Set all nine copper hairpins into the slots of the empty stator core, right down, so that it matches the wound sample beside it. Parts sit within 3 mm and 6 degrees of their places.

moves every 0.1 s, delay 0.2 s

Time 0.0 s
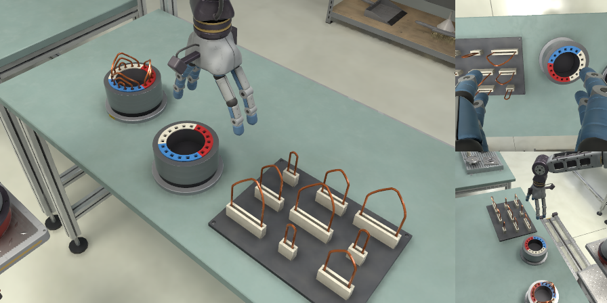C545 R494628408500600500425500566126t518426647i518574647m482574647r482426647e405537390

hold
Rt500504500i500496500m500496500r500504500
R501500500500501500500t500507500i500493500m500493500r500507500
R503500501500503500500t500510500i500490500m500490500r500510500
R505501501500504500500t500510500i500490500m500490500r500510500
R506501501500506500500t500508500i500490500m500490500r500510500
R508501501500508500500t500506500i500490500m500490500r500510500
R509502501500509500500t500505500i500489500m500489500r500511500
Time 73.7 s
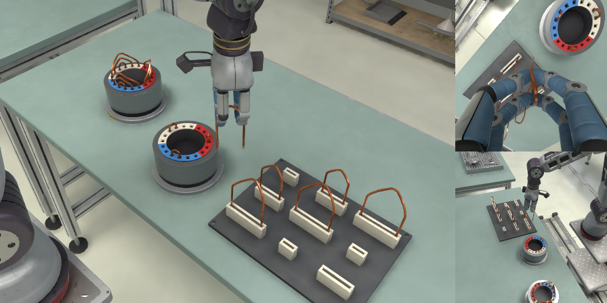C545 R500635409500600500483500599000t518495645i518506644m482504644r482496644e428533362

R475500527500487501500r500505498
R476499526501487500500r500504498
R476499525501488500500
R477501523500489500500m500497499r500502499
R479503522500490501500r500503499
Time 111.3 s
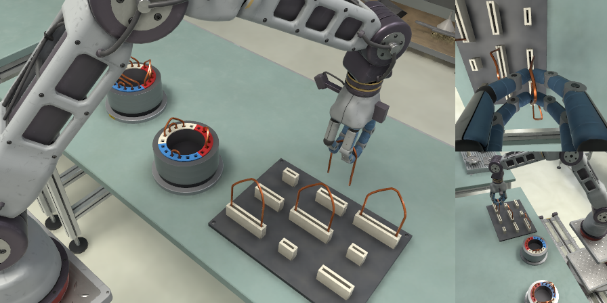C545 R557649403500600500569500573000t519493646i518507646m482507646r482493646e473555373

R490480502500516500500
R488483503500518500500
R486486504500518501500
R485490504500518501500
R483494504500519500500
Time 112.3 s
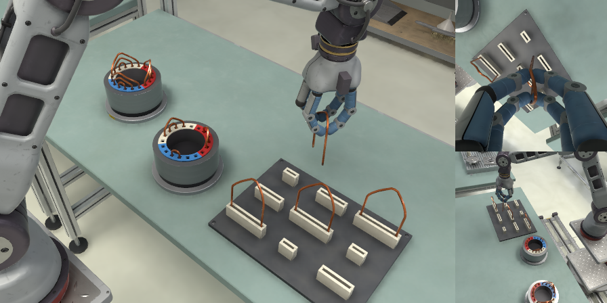C545 R542635406500600500598500520000t519493646i518507646m482507646r482493646e459545371

R474500507500519501500
R474500507500519500500
R473500507500519500500
R472500506500519500500
R473500507500518501500
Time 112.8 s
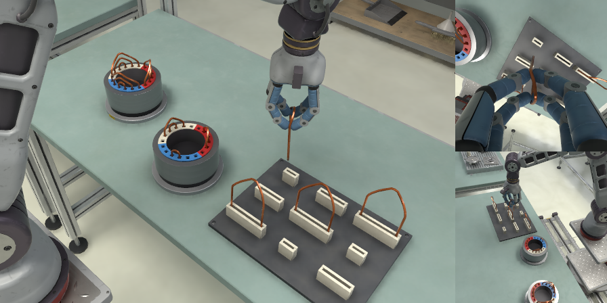C545 R528636410500600500599500484000t519493646i518507646m482507646r482493646e449540370

R473499507500518500500
R473499507500519500500
R472499506500519500500
R473501506500519501500
R473501506500519501500
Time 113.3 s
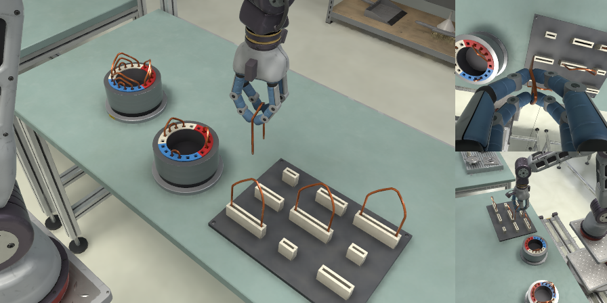C545 R513635413501600500587499451000t519493646i518507646m482507646r482493646e438536368

R473500507500519500500
R472500507501519500500
R472500506501519500500
R473500506500519501500
R474500506500519501500
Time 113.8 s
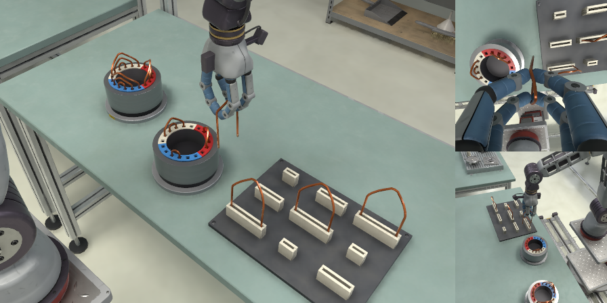C545 R498636417500600500564500424000t519493646i518507646m482507646r482493646e429533365

R475500507500519500500
R476500506500518500500
R479500506500518500500
R481501505500519501500
R483503505500519501500
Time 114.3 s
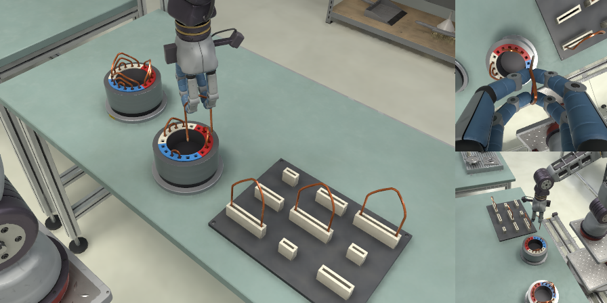C545 R484636420500600500534500406000t519493646i518507646m482507646r482493646e422532362

R486505503500519500500
R489507503500519500500
R491509503500519500500
R493511503500518500500
R495511502500516500500
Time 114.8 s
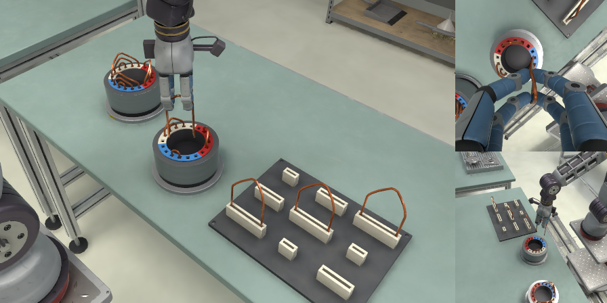C545 R476638422500600500499500400000t519493646i518507646m482507646r482493646e419531361

R498511501500514500500
R499512500501511500500
R500512500501509500500
R500511500500506500500
R500511499500504500500
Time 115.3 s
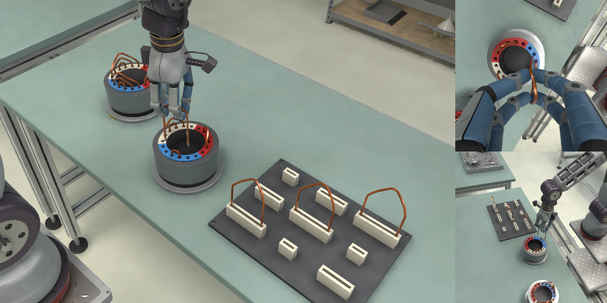C545 R473644423500600500471500404000t519493646i518507646m482507646r482493646e420532363

R500510499
R500507499
R500504500
R500503500
hold
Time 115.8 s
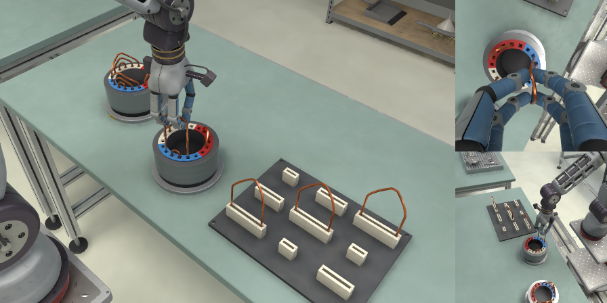C545 R473649423500600500464500407000t519493646i518507646m482507646r482493646e422532365

hold
hold
hold
hold
R499500500
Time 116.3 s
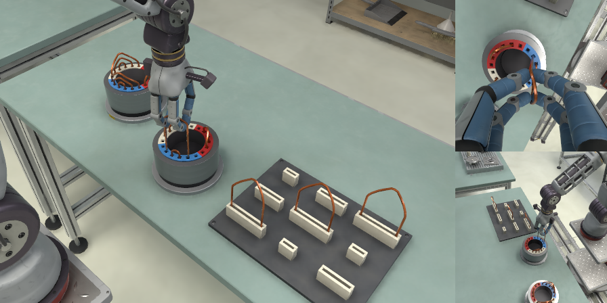C545 R473650423500600500464500407000t519493646i518507646m482507646r482493646e422532365

hold
R499501501
R499502501
R499502500
hold
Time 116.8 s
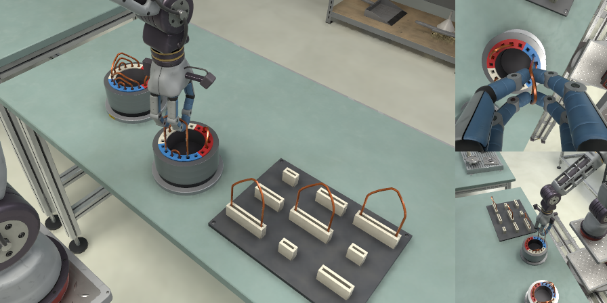C545 R473650423500600500464501407000t519493646i518507646m482507646r482493646e422532365

R500501500
hold
hold
hold
hold
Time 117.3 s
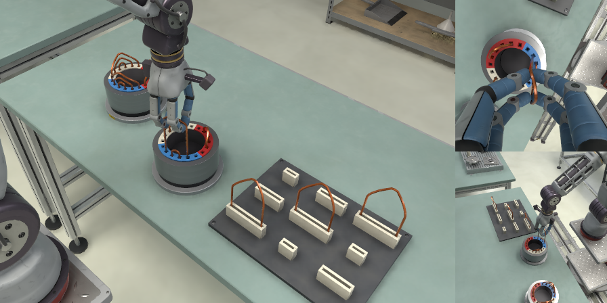C545 R473651423500600500464500407000t519493646i518507646m482507646r482493646e422532366

hold
hold
hold
R500500500500501500500
R500501500
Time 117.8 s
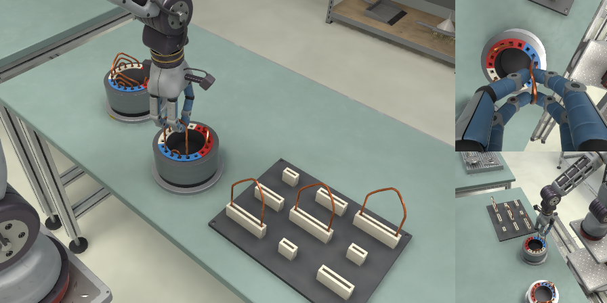C545 R473651423500600500464500407000t519493646i518507646m482507646r482493646e422532366

R501502501
R501502501
R500502500
R499503499
R499504500
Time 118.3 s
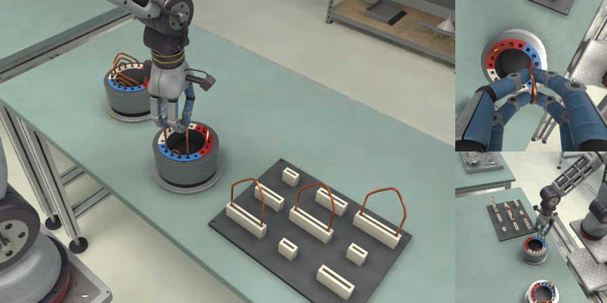C545 R473652423500600500464500407000t519493646i518507646m482507646r482493646e423533366

R500505500
R501504500m500498500
R501502500m500497500
hold
Rm500499500
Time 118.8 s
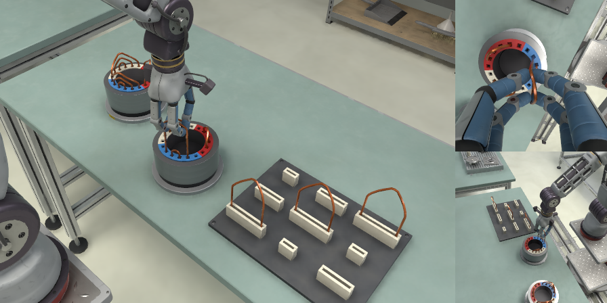C545 R473654423500600500464500407000t519493646i518507646m482507646r482493646e424533367

Rm500500499
hold
Rm500501499
R499500499m500500499
R498500498
R498501497m500498499r500501500
R498503498m500497500
R499505498m500496500
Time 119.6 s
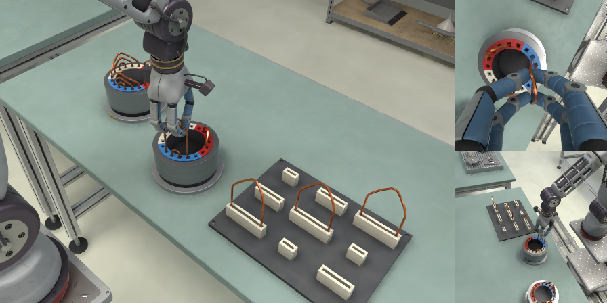C545 R473654423500600500464501407000t519493646i518507646m482507645r482493646e423533367

R499507499m500496500
R500508499
R500509500
R500510500m500498499r500503499
R500511500m500500499r500504499
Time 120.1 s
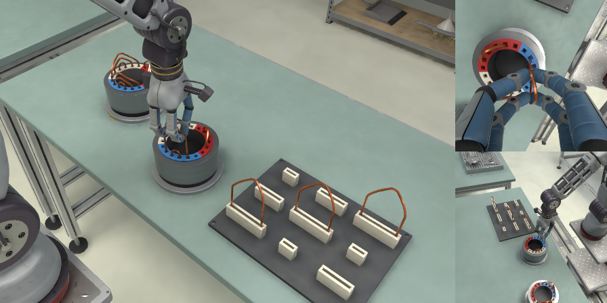C545 R472657422500600500464500407000t519493646i518507646m482505646r482492646e424533368

R500511501t499501500m500502499r500505498
R500510500m500504500r500505498
R500510499t498502500
R500510499t500501500m500502500r500501499
R500509500m500499500r500498500
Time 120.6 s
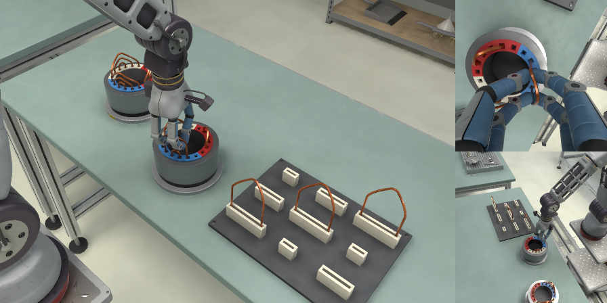C545 R472663422500600500464500407000t518494646i518507646m482508646r482496645e427534371

R500507500t501500500m500497500r500496501
R500506500r500494502
R500504500t501500499r500495502
R500502500m500498499r500499501
Rm500497499r500502500
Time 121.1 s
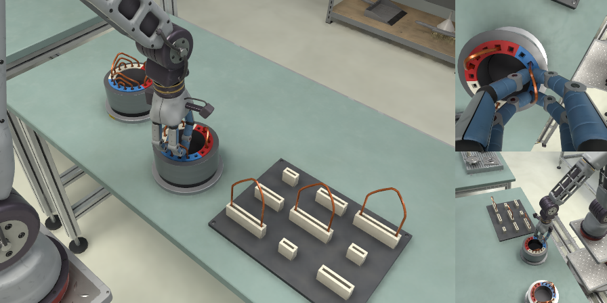C545 R472667422500600500464500407000t518494646i518507646m482508646r482493645e429535373

Rm500497498r500503499
Rt499501500
Rr500503499
Rt500501500
Rt501500500i500499500m500499500r500501500
Ri500501500m500501500r500499500
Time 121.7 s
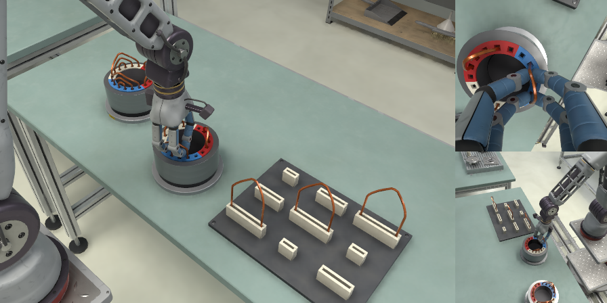C545 R472668422500600500464500407000t518493646i518507646m482506645r482492646e430535374

Rt500499500r500498500
Rt500499500i500501500m500501500r500498500
Rt500498500i500501500m500501500r500498500
Rt500496500i500503500m500503500r500496500
Rt500493500i500508500m500508500r500493500
Rt500490500i500511500m500511501r500490500
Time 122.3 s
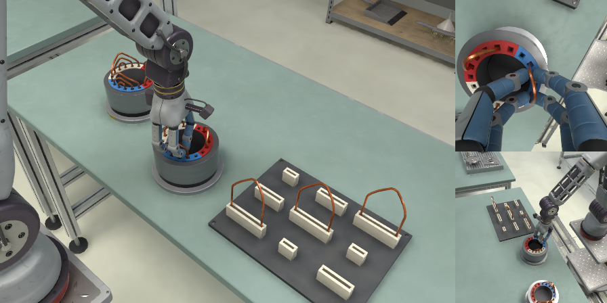C545 R472667422500600500464500407001t519491646i518508646m482508645r482490646e430535374

Rm500510501
Rt500495500
Ri500503500
hold
hold
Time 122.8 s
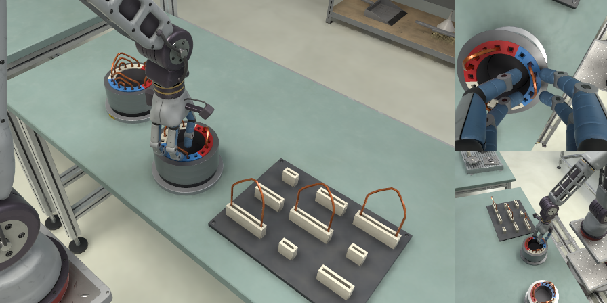C545 R472667422500600500464500407024t519480646i518520646m482520646r482480646e430535374

R500497500
R500493500
R500487500
R500483500
R501480500500497500500
R503479499500494501500
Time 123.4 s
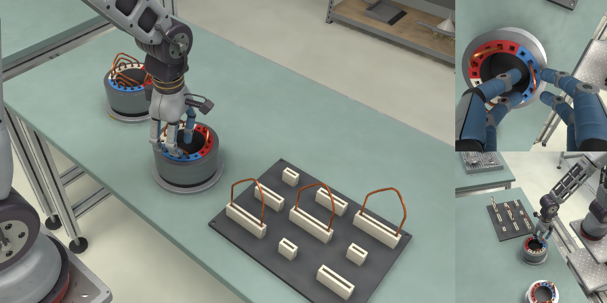C545 R472663422500600500464500407025t519480646i518521646m482520646r482480646e428534372

R505480498500492500500
R507483497499490500500
R510488497499486500500
R513492496500483500500
R515495496500482500500
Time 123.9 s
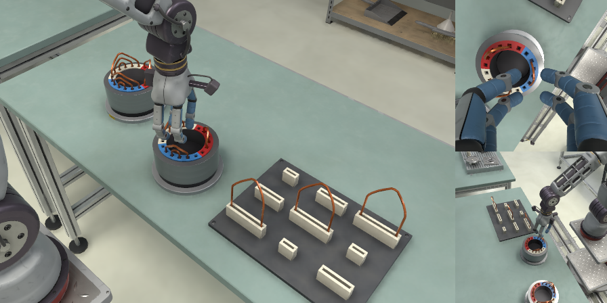C545 R475653421500600500477500403025t519480646i518521646m482520646r482480646e424533366

R518498495500481500500
R521500494500481500500
R523500492500481500500
R526500491500481500500
R528500491500480500500
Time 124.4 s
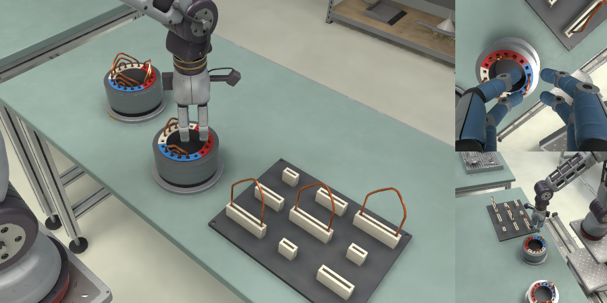C545 R484652418500600500512500401025t519480646i518521646m482520646r482480646e427533367

R531501490500480499500
R533501489500481499500
R534500489500481500500
R535500489500480500500
R534500489500480499500
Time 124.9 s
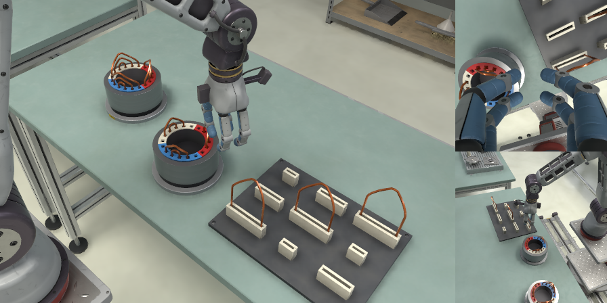C545 R501652413500600500547501411025t519480646i518521646m482520646r482480646e435535368

R533500490499481499500
R533501489499481499500
R533501488500481500500
R533500488500481500500
R534500489500480500500
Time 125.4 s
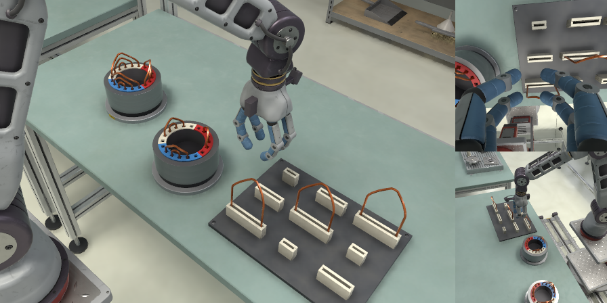C545 R519652407500600500575500434025t519480646i518521646m482520646r482480646e446539370

R534500489500480500500
R535500489500481499500
R534499489500481499500
R533498488500481499500
R533499488500481500500
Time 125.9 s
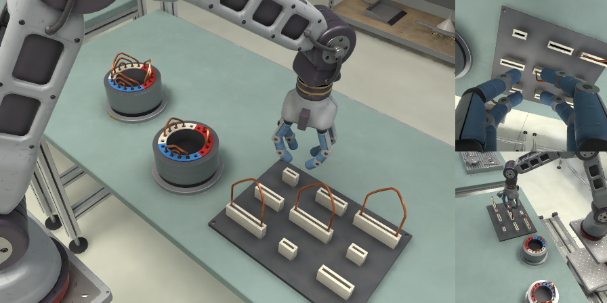C545 R538652401500600500594500466025t519480646i518521646m482520646r482480646e459545370

R533499489500480500500
R532501489500480500500
R531501489500481499500
R531502489500481499500
R529500491500481500500
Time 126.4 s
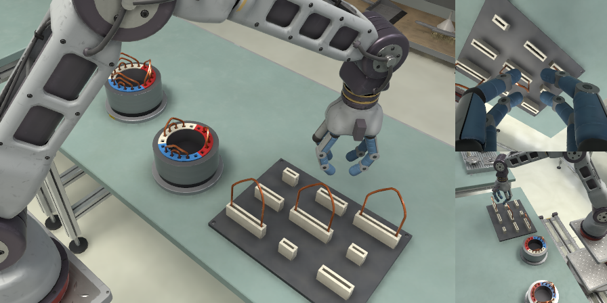C545 R555651395499600500600501502025t519480646i518521646m482520646r482480646e471553369

R527500492500481500500
R524500492500480499500
R521501493500480499500
R519502494500481500500
R516501494500481500500
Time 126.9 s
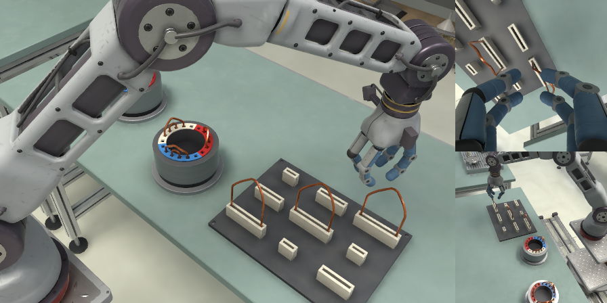C545 R569651391500600500594500534025t519480646i518521646m482520646r482480646e481561368

R513500496500481499500
R511501497500483499500
R509502498500485500500
R506505498500488500500
R504508499500491500500
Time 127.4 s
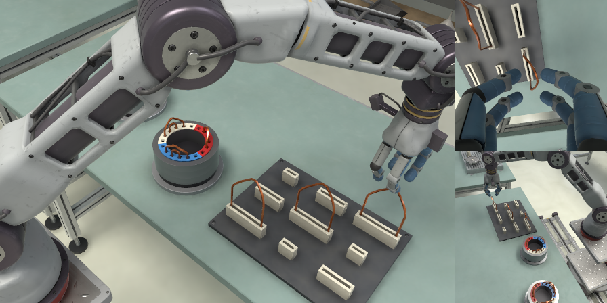C545 R578652388500600500575500566025t519480646i518521646m482520646r482480646e487568368

R502510499499494500500
R501511500500497500500
R500512500500498500500
R500513500
R499513501
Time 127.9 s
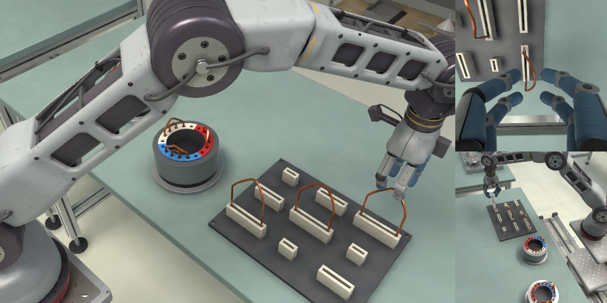C545 R579657388500600500565500576025t519480646i518521646m482520646r482480646e490570368

R499513500
R499512500
R500512501
R500510501
R500509500
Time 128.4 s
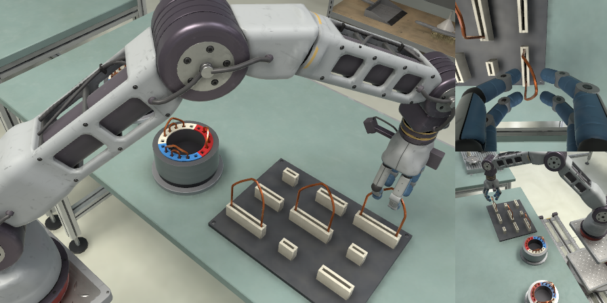C545 R579664388500600500565500576025t519480646i518521646m482520646r482480646e491572368

R500506500
R500504500
hold
hold
hold
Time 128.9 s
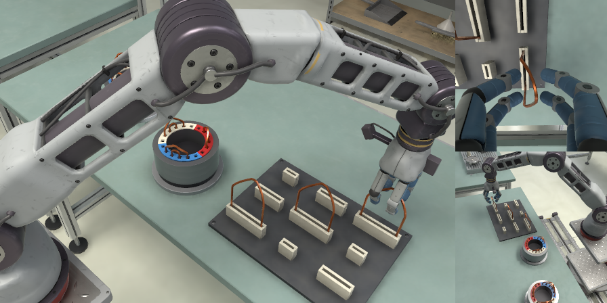C545 R579667388500600500565500576025t519480646i518521646m482520646r482480646e492573368

R501500499t500503500i500498500m500497500r500503500
Rt500502499m500497499r500503499
R502501499t500507498i500489497m500489497r500511497
Rt500501501i500499501m500499501r500501501
R501501499t500502500i500497499m500497499r500503499
Rt500498502i500503502m500504502r500496502
Rt500499501i500502501m500503501
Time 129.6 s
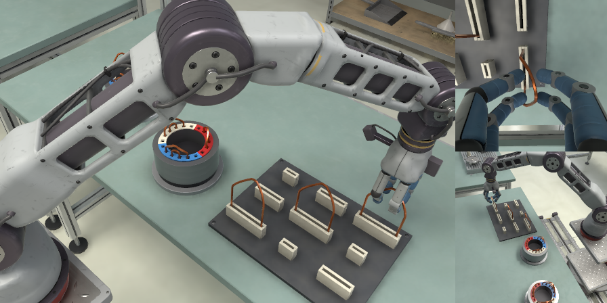C545 R580668388500600500565500576013t519485645i518514645m482514645r482486645e492574368

hold
Rt500509499i500495500m500495500r500505500
Ri500495500m500495500r500505500
Rt500509499i500495500m500494500r500506500
Ri500494499m500494499r500506499
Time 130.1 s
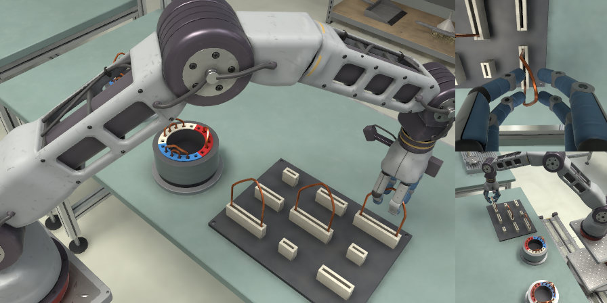C545 R580668387500600500565500576011t519488646i518515647m482515647r482485647e492574368

Ri500494499m500494499r500506499
Ri500495499
hold
hold
hold
hold
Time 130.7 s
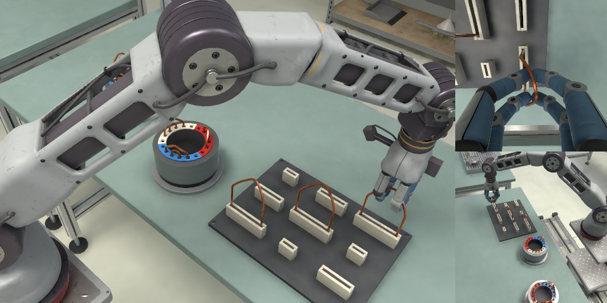C545 R580668387500600500565500576000t519493646i518508646m482507646r482493646e492574368

R500498500
R500497500
R500495500
R500493500r500503499
R500490500r500504498
R500489500
R499487500
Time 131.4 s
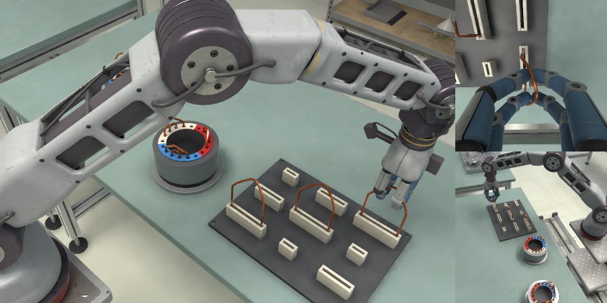C545 R580666387500600500565500576000t519493646i518508646m482507646r482493646e492573368

R498484499r500501500
R497482496
R496481494r500500501
R496482495r500501500
R498482497
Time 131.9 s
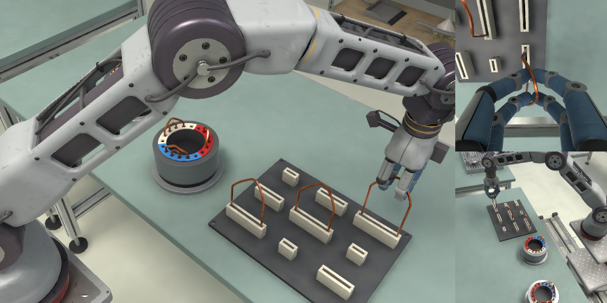C545 R579658387500600500565500576000t519493646i518508646m482507646r482494646e490570367

R498481499
R497481501500499500500
R495481503500498500500
R492481504500497500500
R489481505500496500500
